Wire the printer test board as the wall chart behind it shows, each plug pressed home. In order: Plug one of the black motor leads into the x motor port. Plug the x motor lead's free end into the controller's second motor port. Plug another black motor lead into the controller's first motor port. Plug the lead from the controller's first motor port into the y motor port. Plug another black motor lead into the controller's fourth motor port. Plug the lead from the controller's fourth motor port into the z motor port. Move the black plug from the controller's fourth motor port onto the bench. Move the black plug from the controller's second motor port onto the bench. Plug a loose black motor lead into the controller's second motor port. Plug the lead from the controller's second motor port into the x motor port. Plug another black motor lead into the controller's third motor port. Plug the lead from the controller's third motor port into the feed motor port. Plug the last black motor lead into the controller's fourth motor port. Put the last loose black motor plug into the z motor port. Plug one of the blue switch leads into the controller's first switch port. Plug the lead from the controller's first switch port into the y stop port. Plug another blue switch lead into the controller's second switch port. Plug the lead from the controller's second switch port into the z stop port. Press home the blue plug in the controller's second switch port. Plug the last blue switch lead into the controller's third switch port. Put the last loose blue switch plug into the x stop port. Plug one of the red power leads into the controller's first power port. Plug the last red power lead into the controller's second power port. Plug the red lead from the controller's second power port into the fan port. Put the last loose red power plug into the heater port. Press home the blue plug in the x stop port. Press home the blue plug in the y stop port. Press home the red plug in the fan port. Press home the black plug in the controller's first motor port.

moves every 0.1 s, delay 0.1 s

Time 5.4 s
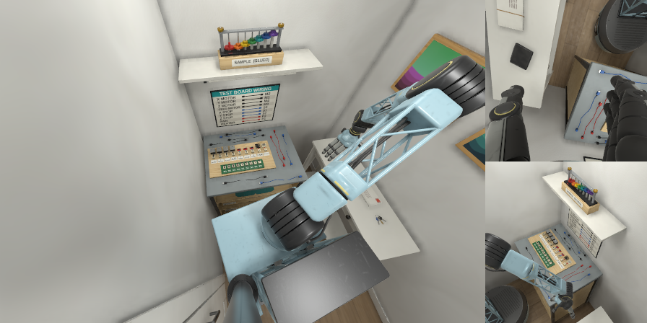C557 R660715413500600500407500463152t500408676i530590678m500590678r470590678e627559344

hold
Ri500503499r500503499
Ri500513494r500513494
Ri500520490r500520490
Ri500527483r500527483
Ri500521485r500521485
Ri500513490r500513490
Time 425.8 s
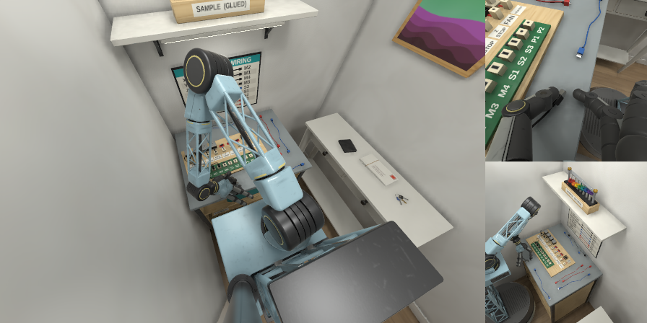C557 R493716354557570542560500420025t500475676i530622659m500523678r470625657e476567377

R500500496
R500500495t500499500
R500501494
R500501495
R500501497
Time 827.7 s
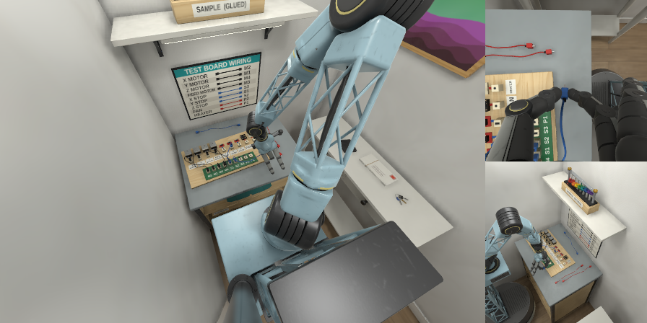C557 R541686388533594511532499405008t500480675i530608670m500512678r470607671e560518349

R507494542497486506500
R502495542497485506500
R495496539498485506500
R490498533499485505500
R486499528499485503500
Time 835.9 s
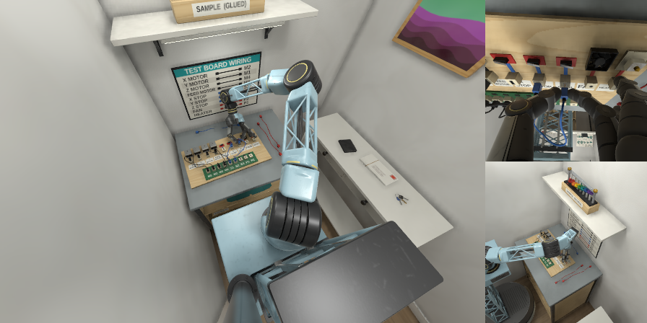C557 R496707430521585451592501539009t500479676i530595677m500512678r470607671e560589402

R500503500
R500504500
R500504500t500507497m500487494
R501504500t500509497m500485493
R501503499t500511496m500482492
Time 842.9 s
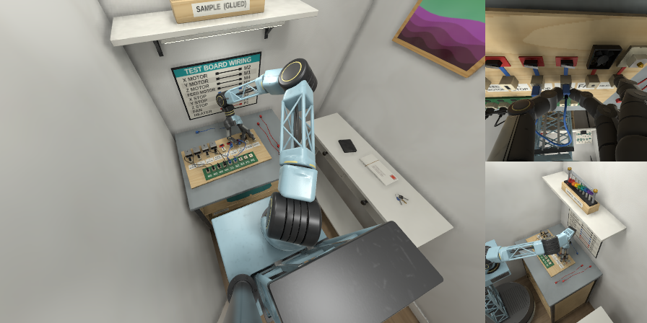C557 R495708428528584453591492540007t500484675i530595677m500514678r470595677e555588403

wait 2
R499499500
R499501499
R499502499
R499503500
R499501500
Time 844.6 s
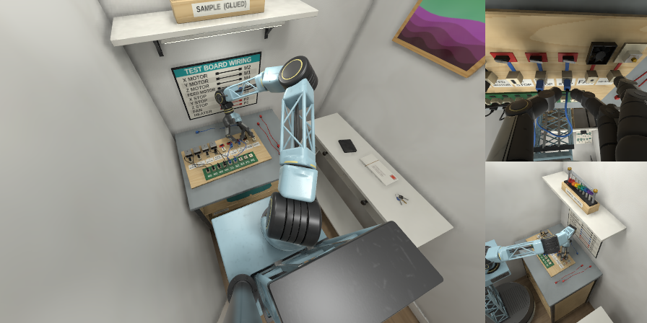C557 R494703429528584454591491540015t500480675i530595677m500518678r470595677e554586402

R494471510t500496501i500518490m500505501r500517491
R494472509t500496501i500516490r500516490
R495478506i500514490r500513491
R498486504t500498500i500512490m500501500r500511491
R500493502i500509492r500510492
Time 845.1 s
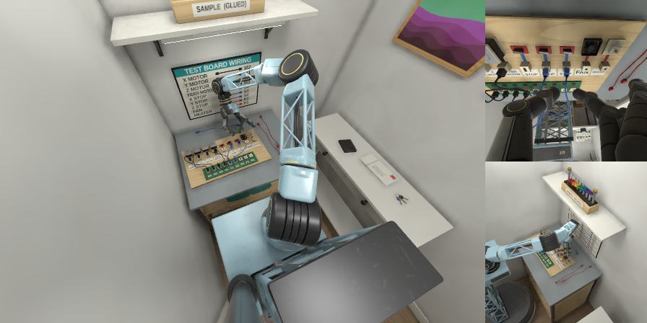C557 R491690434528584454591492540024t500476676i530617663m500523678r470617664e552580401

R500497501i500505495
hold
Ri500502499r500503497
Ri500501500
R501499499t500501500m500498500
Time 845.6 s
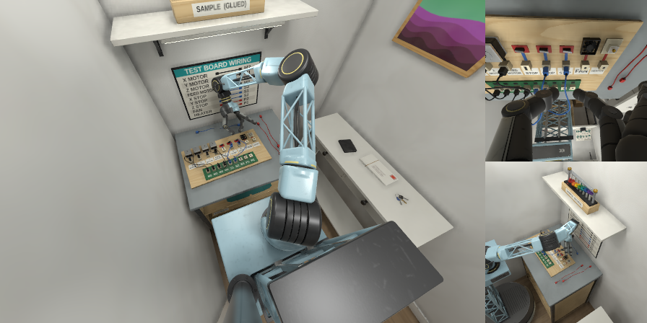C557 R491689434528584454591492540025t500475676i530625656m500523678r470623658e552579400

R504499499501503501500t500505500m500495500
R507498499502507501500t500508500m500495500
R513496498504511502500t500504500m500495500
R516495498505514502500t500504500m500495500
R517495496505516503500m500496499r500503497
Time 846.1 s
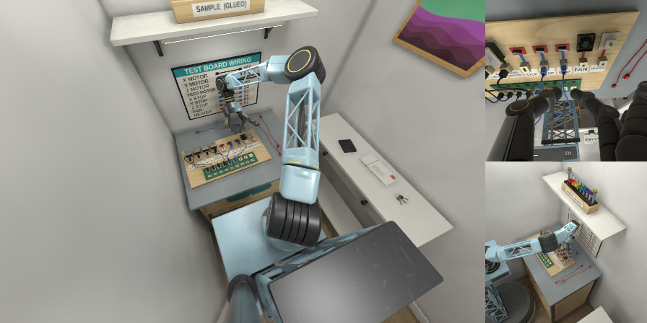C557 R496688433520587455596492527013t500481676i530625657m500517678r470622660e560575397

R516495496505517503500t500511496i500497502m500483493r500500499
R516496495506517503500t500502500i500500499m500498500r500503497
R515497494506517503500t500504499i500500499m500495499r500504497
R514498493505516503500t500511496i500495504m500485493r500502498
R513498494505516503500t500499501i500501499m500502501r500504496
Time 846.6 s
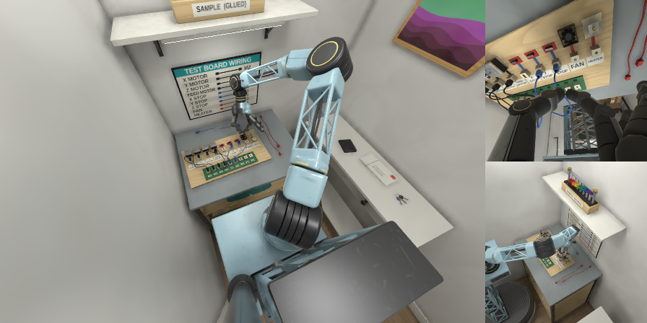C557 R502686431504591460600495499000t500486674i530623658m500508676r470621660e572568391

R511499492505516503500i500502499m500507503r500503497
R509499491505517503500i500504497
R508500489505517501500t500498501
R508500489505517498500
R507501487505516497500
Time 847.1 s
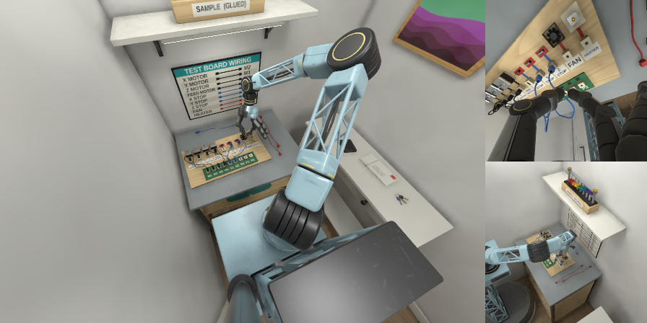C557 R507686426491595470594499467005t500485676i530624657m500513678r470624657e584557380

R507502487505516497500
R508503486505516497500
R509504486504516497500e494476483
R509505487504516497500
R508505488505517497500
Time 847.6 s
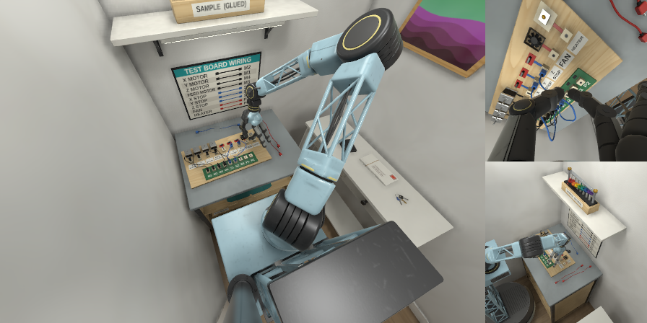C557 R512688419489598481580498440005t500485676i530625657m500513678r470624657e582545371

R507505489505517497500
R505504490505516496500
R503504492504516496500
R501504493504516496500
R497503492504514496500
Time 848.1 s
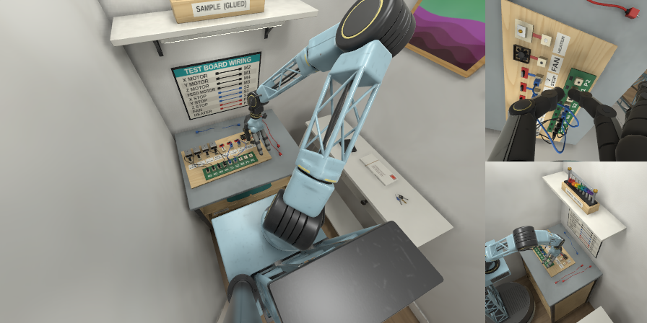C557 R514690415491599491561499421005t500485676i530625657m500513678r470624657e576536366

R490502491504512495500
R482502488503510494500
R476502484503510494500
R475501484503508495500
R476501486502505497500
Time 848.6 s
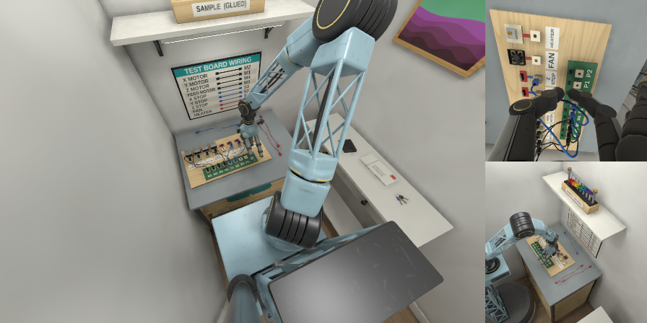C557 R507692409498600499543500410005t500485676i530625657m500513678r470624657e558529364

R476502489
R475502492500501499500
R475501493
R476501494
R477501494
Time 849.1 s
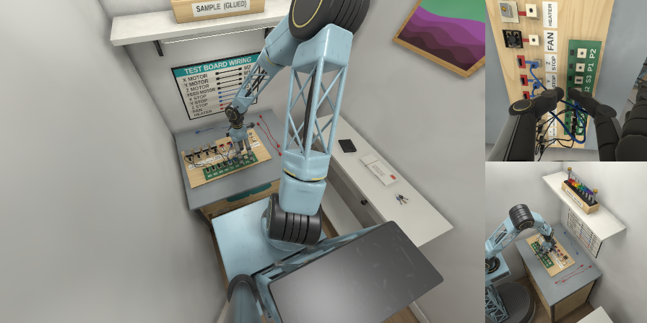C557 R494693405501600500540500408006t500484676i530625657m500513678r470624657e545527364

R477501494
R478501494
R482501494
R488500497
R492500499
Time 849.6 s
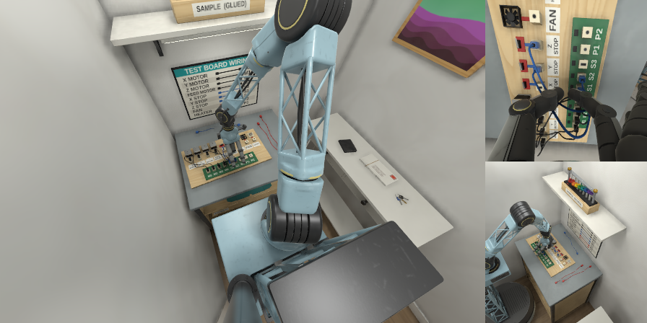C557 R483693401501600500540500408006t500484676i530625657m500513678r470624657e537528365

R495500500
Rt500501500
hold
hold
R506499501499500502500
R511498502498500504500
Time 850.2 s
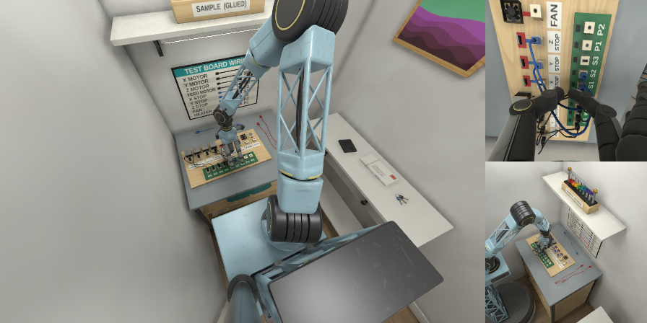C557 R482693402501600500540500408005t500485676i530625657m500513678r470624657e536528366

R517499503497500507500
R519500503496499509500t500499500m500502500e542506504
R519501502495499510500t500495500m500505500e545508504
R517500500495500511500t500491500m500508500
R516502497495500512500m500507500
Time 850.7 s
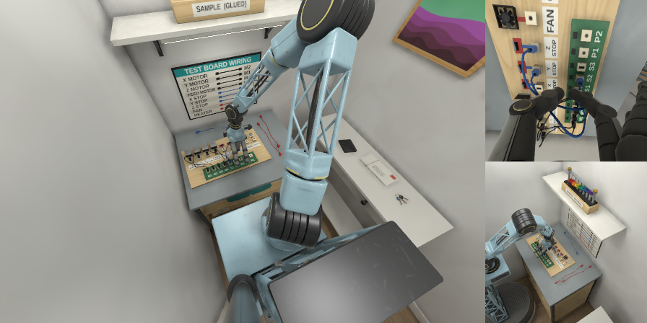C557 R490693402487599494541500409010t500482676i530625657m500516678r470624657e558532367

R516504496495500512500
R514507495494500513500
R511510494494500513500
R508512493494500513500
R504513491495500513500e558546506
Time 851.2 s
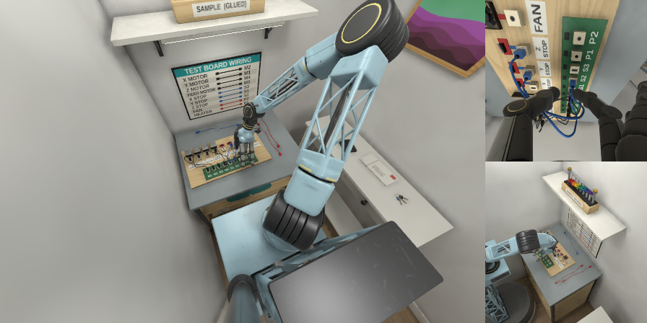C557 R496696400467593485541500409023t500476676i530625657m500522678r470624657e587546370

R499514490495500512500e556551506
R494516489495500511500e550555506
R491516491496501508500e535547506
R491514493498501505500
R493511496
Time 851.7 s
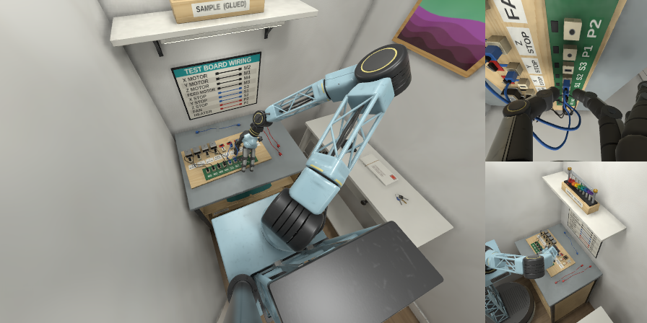C557 R494703395451585478540499409023t500476676i530625657m500522678r470624657e606567373

R495509498
R497506499
hold
R500500500
hold
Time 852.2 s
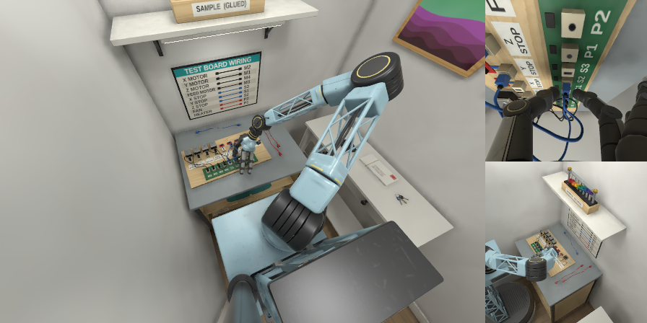C557 R492706394450583478540500408023t500476676i530625657m500522678r470624657e606571375

hold
Rt500501500
R498503499m500499500
R497506498t500502500m500498500
R498505499t500505500m500495500
Rt500505500m500495500
R500500500t500505500m500495500
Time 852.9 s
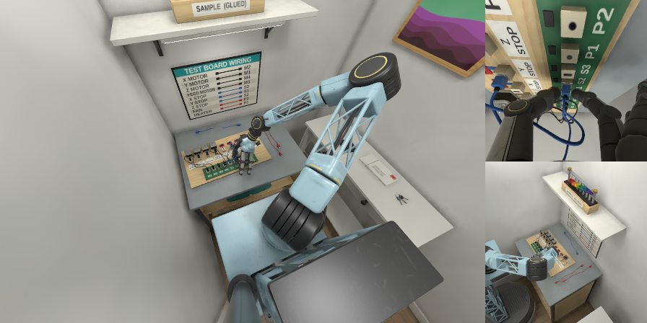C557 R492708394450584478540500408017t500479676i530625657m500519678r470624657e605572376

Rt500505500m500495500
Rt500505498i500499501m500492497
Rt500516493i500494505m500475488r500495505
Rt500526487i500493506m500461478r500493506
Rt500529485i500492506m500457474r500493506
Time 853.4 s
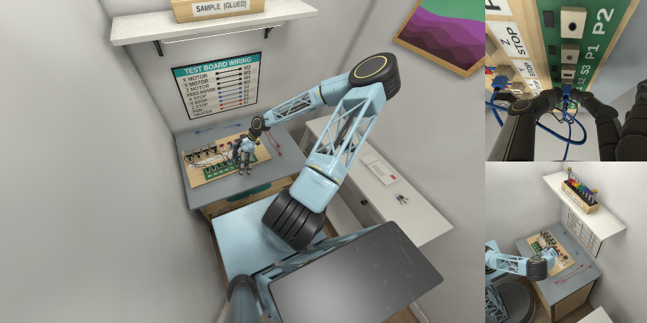C557 R491708394450584478540500408009t500483675i530621660m500515678r470623659e605572377

Ri500492506r500490507
R500500500501500500500t500527486i500492506m500458475r500494504
R500500499502500500500i500492505r500496502
R500500499503500501500i500492505
R500499499503500501500i500492505r500503498
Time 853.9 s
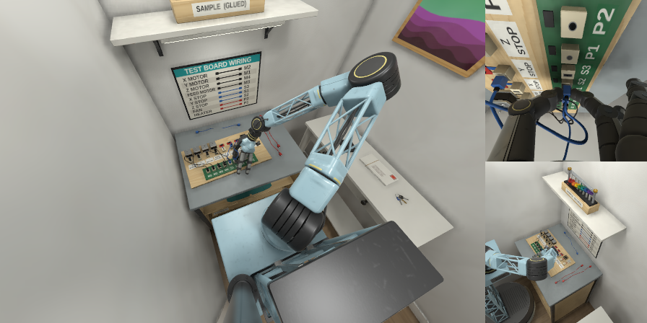C557 R491708394450584479540501408008t500484675i530609669m500516678r470604673e605571376

R501499499503500500500i500492505
R500499499i500492504
R500500499
R500502500i500495502
R500504500
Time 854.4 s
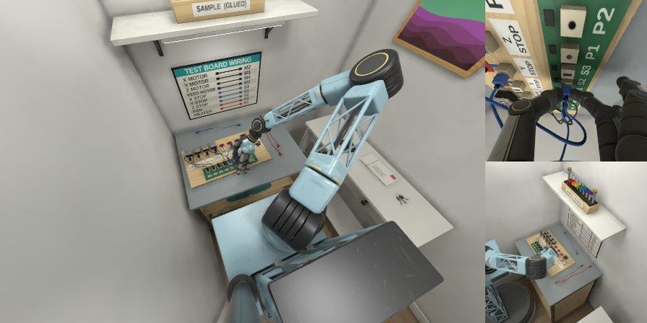C557 R492708393449584482540505408008t500484675i530598675m500516678r470605672e604569376

R500505500
R501506500
hold
R500505499
R500504499
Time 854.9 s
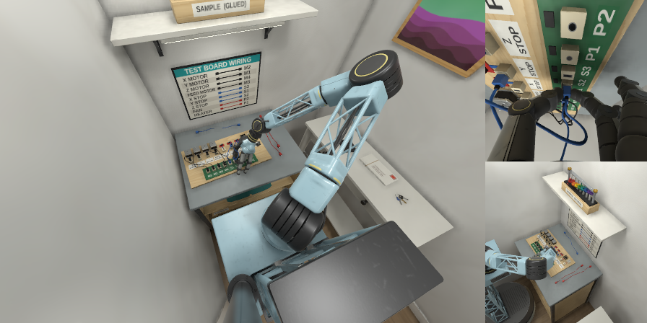C557 R492709394449584482540505408008t500485675i530596676m500516678r470605672e604570376

R500503499
R500501499
R500500500
R500500500
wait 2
R500501500499500500500
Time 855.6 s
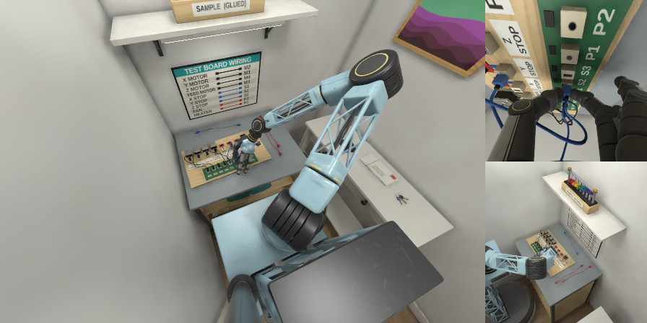C557 R492708393449584482540504408008t500485675i530596676m500516678r470605672e604570376

R500503500
R499504501499500499500
R499505501499500499500
hold
R500504500
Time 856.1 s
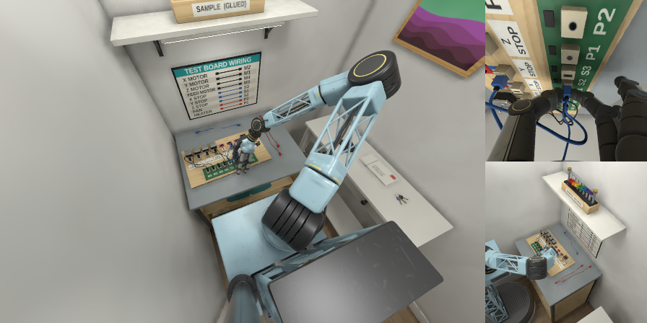C557 R491709394450584480540502408008t500485675i530596676m500516678r470605672e604570377

R499502500
R499501500
R499500500
R499499500
hold
R500499500
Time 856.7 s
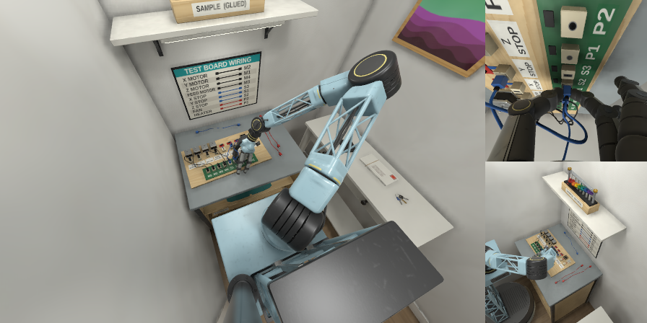C557 R491708394450584480540502408008t500485675i530596676m500516678r470605672e604570376

hold
hold
Rt500526487r500504497
Rt500519491i500507497m500468483r500505496
Rt500504498i500517491m500488495r500513491
Rt500494501i500526483m500503500r500521484
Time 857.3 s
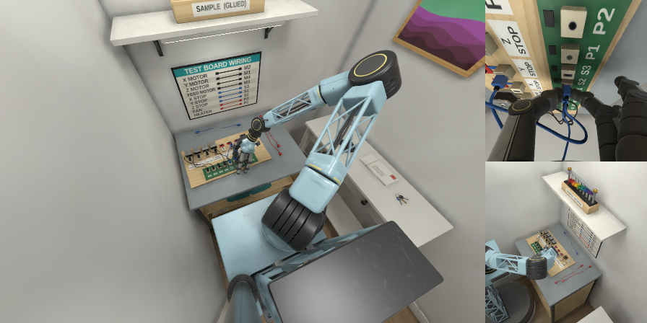C557 R491708394450584480540502408008t500484675i530600674m500516678r470605672e604570376

Rt500492501i500521485m500505500
Rt500493501m500505500r500509492
Rm500504500r500503497
Rt500499500m500501500
hold
